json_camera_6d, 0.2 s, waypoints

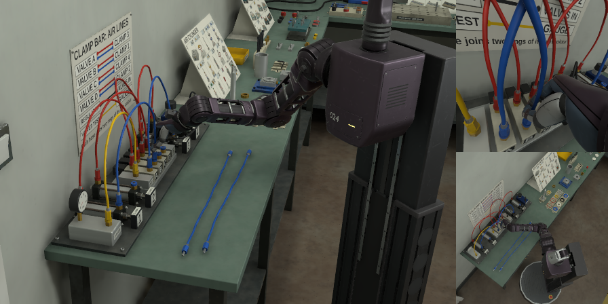R -221 -11 1837, -47 87 16, -50 -41 77, 0, tips 15 35 103, 16 40 103, 6 38 53, -8 36 47, -19 35 43. Base. Camera 924, 3 -89 -45
{"arm": {"position": [-0.221, -0.011, 1.837], "rotation": [-0.730, -0.278, -0.625, -0.500, -0.405, 0.765], "gripper": 0.000, "thumb": [0.015, 0.035, 0.103], "index": [0.016, 0.040, 0.103], "middle": [0.006, 0.038, 0.053], "ring": [-0.008, 0.036, 0.047], "little": [-0.019, 0.035, 0.043]}, "base": [0.000, 0.000, 0.000]}

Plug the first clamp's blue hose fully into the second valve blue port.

{"arm": {"position": [-0.219, -0.013, 1.838], "rotation": [-0.730, -0.278, -0.625, -0.500, -0.406, 0.765], "gripper": 0.000, "thumb": [0.014, 0.042, 0.101], "index": [0.015, 0.035, 0.101], "middle": [0.006, 0.038, 0.053], "ring": [-0.008, 0.036, 0.047], "little": [-0.018, 0.035, 0.043]}, "base": [0.000, 0.000, 0.000]}
